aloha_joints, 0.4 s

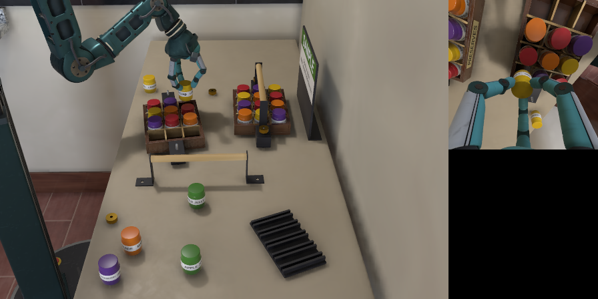R joints -15 0 116 -27 -86 -141, 418 35 956, 0 -1 -100, -87 50 0, 31, tips 0 -25 151, 19 11 151, -22 13 151. Torso joints 807. Base. Camera -4 -1166 1632, 34 74 -59, 91 -42 -1
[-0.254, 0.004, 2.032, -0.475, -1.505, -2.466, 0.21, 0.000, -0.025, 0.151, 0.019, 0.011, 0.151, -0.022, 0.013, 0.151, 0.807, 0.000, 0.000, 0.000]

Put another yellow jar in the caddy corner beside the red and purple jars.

[-0.263, -0.007, 1.991, -0.475, -1.463, -2.432, 0.11, 0.000, 0.003, 0.136, -0.016, -0.009, 0.125, 0.014, -0.008, 0.126, 0.807, 0.000, 0.000, 0.001]
